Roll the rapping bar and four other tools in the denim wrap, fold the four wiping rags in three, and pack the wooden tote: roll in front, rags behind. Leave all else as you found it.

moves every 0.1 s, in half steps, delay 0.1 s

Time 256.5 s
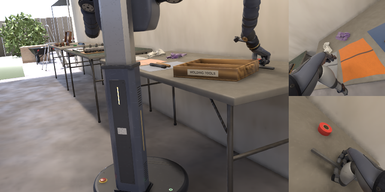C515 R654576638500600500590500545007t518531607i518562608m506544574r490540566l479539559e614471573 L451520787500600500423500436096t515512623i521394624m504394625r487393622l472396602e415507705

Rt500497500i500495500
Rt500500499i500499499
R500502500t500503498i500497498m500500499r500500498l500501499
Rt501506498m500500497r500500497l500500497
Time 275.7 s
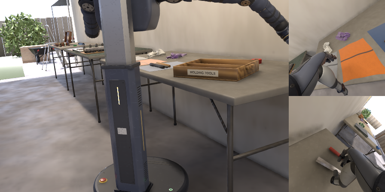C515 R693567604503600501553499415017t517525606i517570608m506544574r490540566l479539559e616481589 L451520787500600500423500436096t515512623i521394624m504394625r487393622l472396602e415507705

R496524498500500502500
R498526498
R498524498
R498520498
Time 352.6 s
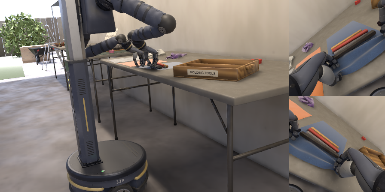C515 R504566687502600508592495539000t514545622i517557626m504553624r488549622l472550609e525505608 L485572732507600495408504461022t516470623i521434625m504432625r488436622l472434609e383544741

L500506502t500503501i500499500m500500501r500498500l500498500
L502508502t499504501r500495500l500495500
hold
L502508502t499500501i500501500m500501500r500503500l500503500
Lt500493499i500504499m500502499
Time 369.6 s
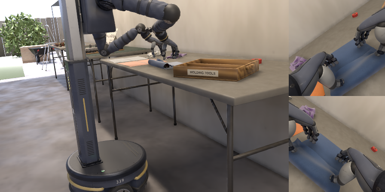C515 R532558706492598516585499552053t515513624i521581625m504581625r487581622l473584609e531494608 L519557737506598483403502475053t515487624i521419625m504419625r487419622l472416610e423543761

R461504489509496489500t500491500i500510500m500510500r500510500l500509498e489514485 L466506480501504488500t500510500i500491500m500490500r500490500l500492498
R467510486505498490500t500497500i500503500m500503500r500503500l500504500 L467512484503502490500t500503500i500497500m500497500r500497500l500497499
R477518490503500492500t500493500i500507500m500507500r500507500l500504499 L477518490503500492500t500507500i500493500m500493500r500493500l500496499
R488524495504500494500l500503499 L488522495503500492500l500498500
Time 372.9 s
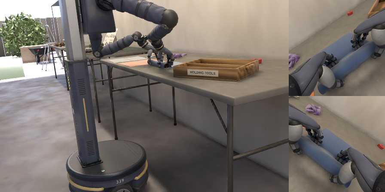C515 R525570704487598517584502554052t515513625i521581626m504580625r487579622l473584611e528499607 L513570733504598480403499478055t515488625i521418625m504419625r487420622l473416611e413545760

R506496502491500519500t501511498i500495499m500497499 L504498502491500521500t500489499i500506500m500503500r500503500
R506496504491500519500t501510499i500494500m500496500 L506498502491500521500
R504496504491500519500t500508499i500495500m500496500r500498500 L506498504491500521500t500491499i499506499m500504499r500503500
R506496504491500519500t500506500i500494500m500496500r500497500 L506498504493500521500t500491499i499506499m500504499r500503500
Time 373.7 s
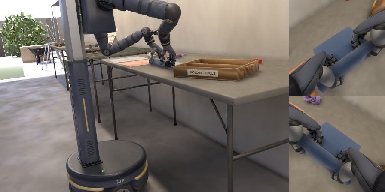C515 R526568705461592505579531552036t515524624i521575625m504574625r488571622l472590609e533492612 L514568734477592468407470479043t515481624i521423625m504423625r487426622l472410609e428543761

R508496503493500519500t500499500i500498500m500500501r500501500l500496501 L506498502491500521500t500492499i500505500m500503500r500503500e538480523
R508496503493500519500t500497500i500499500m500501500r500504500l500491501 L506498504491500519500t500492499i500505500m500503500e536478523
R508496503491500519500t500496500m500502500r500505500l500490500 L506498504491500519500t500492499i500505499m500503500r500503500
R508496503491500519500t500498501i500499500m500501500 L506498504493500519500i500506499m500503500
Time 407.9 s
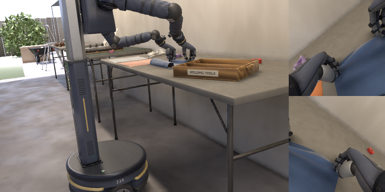C515 R566567715497600506592501539000t516545622i521556625m504555624r488552621l472554609e535491626 L542571756504600495408501461000t516457622i521443625m504445624r488447622l472445609e441531775

R494480496 L500482500
R492480497 L500480498
R488478495 L496480498498500502500
R486476495 L492478497
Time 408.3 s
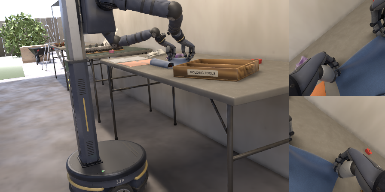C515 R565563714498600506592500539000t516545622i521556625m504555624r488552621l472554609e536490625 L542567756503600494408500461000t517457622i521443625m504445624r488448622l472446609e442530776

R483474493 L488478497
R483474493e503482488 L486478495
R483474491e503482488 L485478493
R481476491e503484488 L485478493
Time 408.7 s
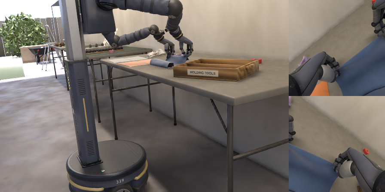C515 R561557713498600506592500538000t516545622i521556625m504555624r488552621l472554609e536487622 L540562755502600494408500461000t517457622i521443625m504445624r488448622l472446609e442530777

R481480491 L485478493
R481480491 L483478493
R479480493 L483480493
R475480492 L481482493
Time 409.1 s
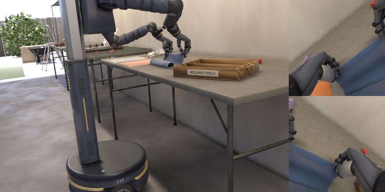C515 R557553711498600506592500539000t516545622i521556625m504555624r488552621l472554609e537484619 L536557754502600494408500461000t517457622i521443625m504445624r488448622l472446609e441530778

R475480492 L481480491
R475480492 L479482489
R475480492 L479482491
R475482490 L479482493
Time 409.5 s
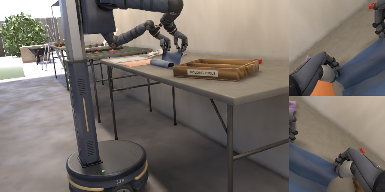C515 R552548709498600506592500539000t516545622i521556625m504555624r488552621l472554609e537483617 L532554752502600494408500461000t517457622i521443625m504445624r488448622l472446609e439530779

R475484490 L479482493
R475486490 L477486492
R475486488 L477488492
R473488488 L477490490
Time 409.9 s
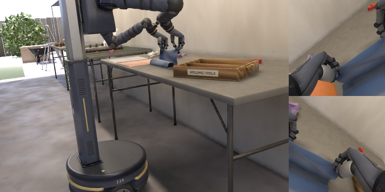C515 R547545707498600506592500539000t516545622i521556625m504555624r488552621l472554609e536482615 L528550750502600494408500461000t517457622i521443625m504445624r488448622l472446609e437530780

R473492488e499492492 L477492488e488498507
R473494488 L475494488
R475492490 L477494490
R477494492 L481494489
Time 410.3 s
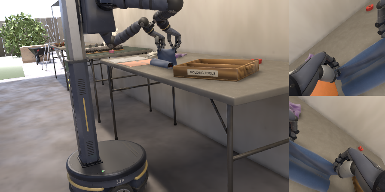C515 R541543704498600506592500539000t516545622i521556625m504555624r488552621l472554609e536481613 L523548748502600494408500461000t517457622i521443625m504445624r488448622l472446609e435530780

R483496493 L485496493
R492498497 L492498497
hold
hold
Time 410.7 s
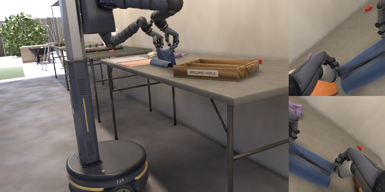C515 R538542703498600506592500538000t516545622i521556625m504555624r488552621l472554609e536481612 L520548747502600494408499461000t517457622i521443625m504445624r488448622l472446609e433531781

R500500500
hold
R498500498 L498498498
R494500498 L496498496
R488500497502500498500 L492500497500500498500
R481498493 L488500495502500496500
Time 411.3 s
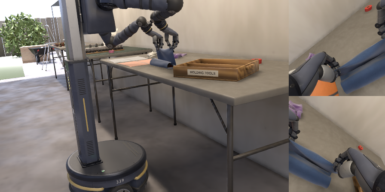C515 R537542703498600506592500539000t516545622i521556625m504555624r488552621l472554609e536481612 L520547746502600494408500461000t517457622i521443625m504445624r488448622l472446609e433531780

R477498492502500498500 L483498493502500496500
R475500490502500496500 L481498491502500496500
R475500490502500496500 L479500491
R475500490502500496500 L479498493502502496500
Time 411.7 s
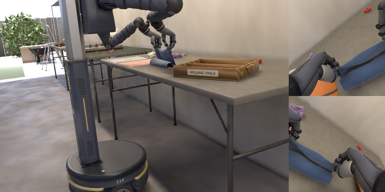C515 R533542701500600508592497539000t516545622i521556625m504555624r488552621l472554609e535483611 L516547745505600495408503461000t517457622i521443625m504445624r488448622l472446609e430532781

R475502490e500500500 L481500493
R477508488500500496500 L481502493502500496500
R479510489502500496500 L483506493
R477514490502500496500 L483508491502500496500
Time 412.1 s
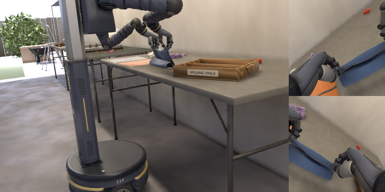C515 R528543699503600509592494539000t516545622i521556625m504555624r488552621l472554609e535484611 L512548744508600496408506461000t517457622i521443625m504445624r488448622l472446609e427533781

R477514490 L483510491502500496500
R475514492502500496500 L481510491502500496500
R477514492502500496500 L481510493502500496500
R479516491502500496500 L484512495502500496500
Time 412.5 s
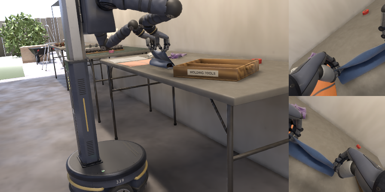C515 R523546697506599510592490539000t516545622i521556625m504555624r488552621l472554609e534487611 L509550742511599497408509461000t517457622i521443625m504445624r488448622l472446609e422534780

R481516491502500496500 L483512493502500496500
R481518491502500496500 L483512493502500496500
R481518493502500496500 L486514495502500496500
R484520495502500496500e496514506 L488514495502500496500
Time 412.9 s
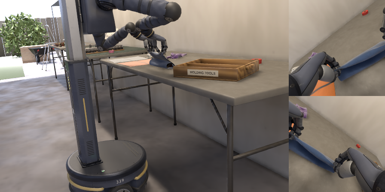C515 R519550695509599511591487538000t516545622i521556625m504555624r488552621l472554609e533491611 L505552741514599498409512461000t517457622i521443625m504445624r488448622l472446609e417535780

R486522495502500496500 L488516495502500496500
R486524495502500496500 L488516495502500496500
R485524493502500496500 L488516495502500496500
R487522493502500494500 L490516495502500494500
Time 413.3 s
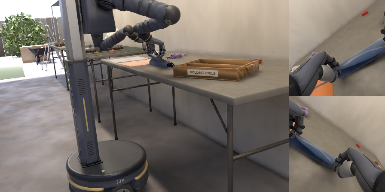C515 R516554694512598512591484538000t516545622i521556625m504555624r488552621l472554609e532495612 L503556740517599500409516462000t517457622i521443625m504445624r488448622l472446609e413535780

R487522493502500494500 L488518495502500494500
R488522495502500496500 L488516497502500496500
R488518497502500498500 L490512499502500496500
R492512499502500498500 L494510498e492498505
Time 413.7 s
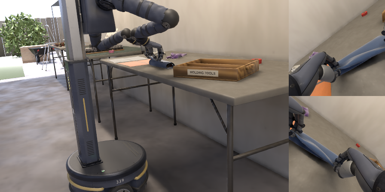C515 R514559693516598514590480538000t516545622i521556625m504555624r488552621l472554609e530499612 L501559739521598501410520462000t517457622i521443625m504445624r488448622l472446609e408535779

R496506498 L496506498
hold
hold
hold
R500502500 L498502500502500500500
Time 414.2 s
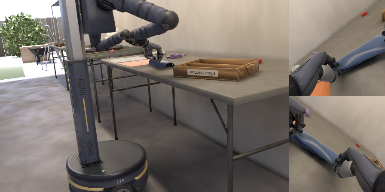C515 R513560692516598514590479538000t516545622i521556625m504555624r488552621l472554609e529501612 L500560739522598501410520462000t517457622i521443625m504445624r488448622l472446609e407535780

R500506500 L498504500
R498510500e500500504 L498508498
R498514498e500500504 L496512496
R498516498 L494516496
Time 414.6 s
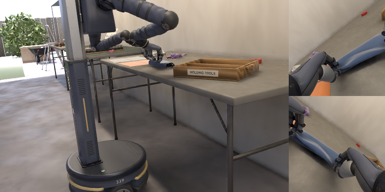C515 R513562692516598514590479538000t516545622i521556625m504555624r488552621l472554609e529501612 L500561738522598502410521462000t517457622i521443625m504445624r488448622l472446609e406535780

R496516496 L494516496
R498516498 L496514496
R500516498 L498514498
R504516500 L500516498
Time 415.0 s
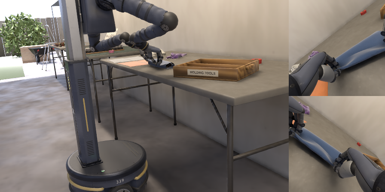C515 R512565692516598514590479538000t516545622i521556625m504555624r488552621l472554609e528503612 L499564738522598502410521462000t517457622i521443625m504445624r488448622l472446609e404535779

R504514502 L502516500
R504514502 L502514500
R504514502 L502512502
R504510502 L500510502
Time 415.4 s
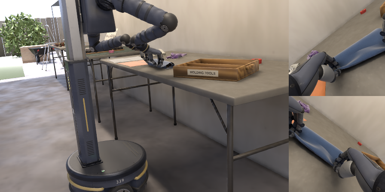C515 R513569692516598514590479538000t516545622i521556625m504555624r488552621l472554609e528504612 L499568738522598502410521462000t517457622i521443625m504445624r488448622l472446609e404536778

R502506502 L500506502
hold
R500500502
hold
hold
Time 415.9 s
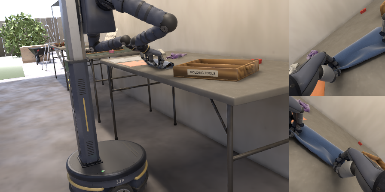C515 R514570693516598514590479538000t516545622i521556625m504555624r488552621l472554609e527504612 L500569738522598502410521462000t517457622i521443625m504445624r488448622l472446609e403536778

R498500498 L498502500t500491497
R496500496t501505498i500494498m500499500r500502500l500502500 Lt500492497i499508497
R494500496t500496501i500500499m500502501r500506500l500506500 L494502498498500502500t500496499i499505498m501500500r500498500l500498500
R494500496498498502500t499489502i500504500m500505501r500508500l500507500 L492500499t499505501i499500499m500496501r500494500l500494500
R492500497t499485502i500507500m500508501r500508500l500510500 L492500499t499512502i500495500m500492501r500490500l501492500
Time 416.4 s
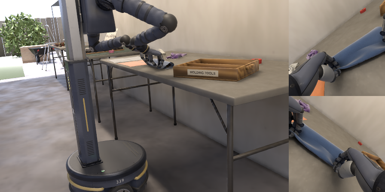C515 R513570692516598514590480538000t515543622i521557625m504556625r488556621l472557609e527505612 L499569738521598501410520462000t516457622i521443625m504445624r488447622l472445609e403536778

R492500499500500502500t500489502i500506501m500505501l500506500 L494500496500500502500t499511502i500496500m500494501r500492500l500494500
R492500499500500502500t500491501i500507500m500507500r500508500l501508500e502498504 L494500494t499512501i500491500m500492500r500491500l500490500
R494498496498500502500t500496500i500504500m500504500r500505500l500504500 L494500496498500502500t500505500i500496500m500497500r500496500l500494500
R494494496498500502500t500494500i500506500m500506500r500507500l500507500 L494498496t500507500i500493500m500493500r500493500l500492500
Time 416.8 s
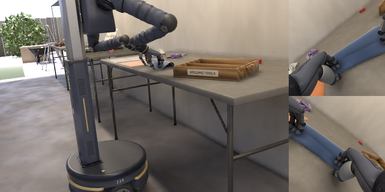C515 R511570691514598514590481539021t515528624i521565625m504565625r488565621l473567609e527505612 L497569737520598501409519462019t515470624i521436625m504436625r488436621l472434609e402536778

R494488498t500497500i500503500m500503500r500503500l500503500 L494494498498500502500t500503500i500497500m500497500r500496500l500496500
R498480498498500504500t500496500i500504500m500504500r500505500l500505500 L496486496498500504500t500505500i500495500m500495500r500494500l500495500
R500474500t500497500i500503500m500503500 L498478498498500504500t500504500
R502472502498500504500t500496500i500504500m500504500r500504500l500504500 L500472500498500504500t500504500i500496500m500496500r500496500l500496500
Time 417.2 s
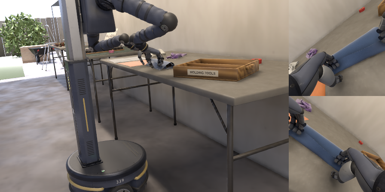C515 R510567691512598512591484539031t515524624i521570625m504570625r488570621l472572609e528503612 L496567736518598500409516462030t515475624i521431625m504431625r488430622l472428609e402536778

R504472504498500504500t500496500i500503500m500503500r500503500l500503500 L502470502498500504500t500504500i500496500m500496500r500497500l500496500
R508472505500500506500t500496500i500504500m500504500r500504500l500504500e512476499 L506472502496500504500t500504500i500496500m500496500r500496500l500496500e525500506
R513474507500500506500t500496500m500503500 L510474499496500504500t500504500i500496500m500496500l500496500e529500506
R515474509500500506500t500496500i500504500m500504500r500504500l500504500 L514474499496500504500t500505500i500496500m500496500r500496500l500496500
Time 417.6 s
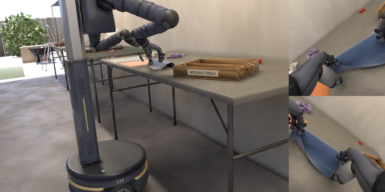C515 R511561692509599512591487539040t514520624i521574625m504574625r488575621l472577610e530500611 L497561736515599498409513461039t515480624i521426625m504426625r488425622l472423609e406536779

R515474509500500506500i500503500m500503500l500503500 L514474499494500504500i500496500m500496500r500496500l500496500
R510478505502500506500t501496500i500504500m500504500r500504500l500504500 L512478499t500504500i500497500m500497500r500496500l500497500
R508482505 L510482499496500502500
R504490504 L504490500
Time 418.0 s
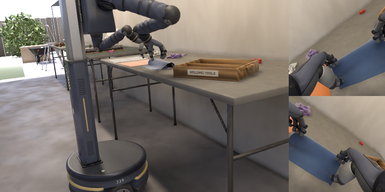C515 R514556693505599513592491539048t515515624i521578625m504579625r488579621l472581610e531495610 L499556736513599495408510461048t515485624i521422625m504421625r488421622l472419610e411536779

R502496502
hold
hold
R504500504500498502500t500499500i500501500m500501500r500501500l500501500 L506500500500502500500t500501500i500498500m500498500r500499500l500498500
R511502507500496504500t500496500i500504500m500504500r500504500l500504500 L512502499498504500500t500504500i500496500m500496500r500496500l500496500
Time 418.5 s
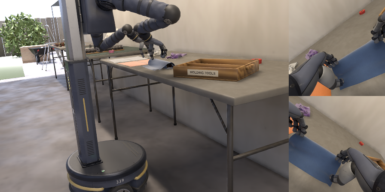C515 R514555694505599513592490539050t515514624i521579625m504580625r488580621l472582610e531494610 L500555736512599494408509461049t515486624i521421625m504421625r488420622l472419610e412536779

R519504515502494506500t500495500i500505500m500505500r500505500 L522504500494508502500t500505500i500494500m500495500r500495500l500495500
R526506520502490506500t500497500i500503500m500503500r500503500 L530506500492510503500i500497500r500497500
R530508524503488508500t500494500i500506500m500506500r500506500l501503500 L536506499492510503500t500507500i500493500m500493500r500494500l501497500
R534508526503488508500t500497500i500503500m500503500r500503500l500504499e506478498 L540508497492512503500t500503500i500497500m500497500r500497500l500497500
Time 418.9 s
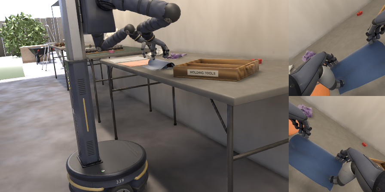C515 R518556697500599514590493543059t515510624i521584625m504584625r488584621l472586610e532492608 L504556736510599490406506465059t515490624i521416625m504416625r488416622l472413610e415535780

R534508528505488508500t500492500i500508500m500508500r500508500l501505498e506480500 L542508495490512503500t501508500i500491500m500492500r500491500l500493498
R530508528505488508500t500497500i500503500m500503500r500503500l500503499e506484502 L540508495490512503500t501503500i500497500m500497500r500497500l500497499
R526508524503490508500t500492500i500508500m500508500r500507500l500507498 L532510498492510503500t500508500i500493500m500492500r500492500l500493497
R521512518503492508500t500496500i500503500m500503500r500503500l499507498 L524514498494508502500r500495500
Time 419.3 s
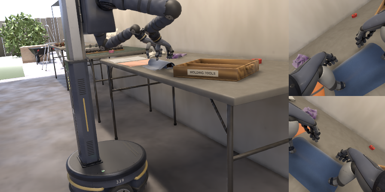C515 R524558703493598516586498551072t515504624i521591625m504591626r488591621l473589609e533488608 L512558735507598483404502474073t515497624i521409625m504409625r488408622l473408608e421534781

R513518513t500495500i500504500m500505500r500505500l499506498 L514520499496506502500
R506524506500498502500i500502500 L506524500
R502528502500498502500l500502499 L500526498
R500528500500500502500i499500500m500499500r500499500 L500528498498500502500m500501500
